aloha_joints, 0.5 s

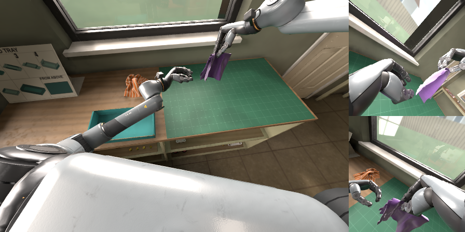R joints 118 62 -130 85 -17 32 155, 639 -87 1114, -15 27 -95, 86 51 1, 0, tips 16 34 124, 24 50 125, 6 51 126, -13 48 121. L joints 13 38 -38 112 13 -16 109, 587 17 1009, 20 -96 -18, -98 -21 1, 19, tips 17 -29 124, 25 -65 124, 6 -64 125, -14 -64 121. Torso joints 678. Base. Head 10 60. Camera 116 12 1416, 49 9 -87, 17 -98 0
[0.224, 0.657, -0.665, 1.955, 0.224, -0.274, 1.902, 0.20, 0.017, -0.029, 0.124, 0.025, -0.065, 0.124, 0.006, -0.064, 0.125, -0.014, -0.064, 0.121, 2.053, 1.080, -2.270, 1.486, -0.289, 0.565, 2.707, 0.00, 0.016, 0.034, 0.124, 0.024, 0.050, 0.125, 0.006, 0.051, 0.126, -0.013, 0.048, 0.121, 0.678, 0.000, 0.000, 0.000, 0.175, 1.048]

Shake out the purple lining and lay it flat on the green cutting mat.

[0.254, 0.536, -0.703, 1.895, 0.138, -0.322, 1.911, 0.14, 0.017, -0.033, 0.122, 0.025, -0.063, 0.124, 0.006, -0.062, 0.124, -0.014, -0.064, 0.121, 2.052, 1.080, -2.270, 1.486, -0.289, 0.564, 2.706, 0.00, 0.019, 0.054, 0.118, 0.023, 0.042, 0.121, 0.006, 0.043, 0.122, -0.013, 0.047, 0.121, 0.678, 0.000, 0.000, 0.000, 0.172, 1.046]
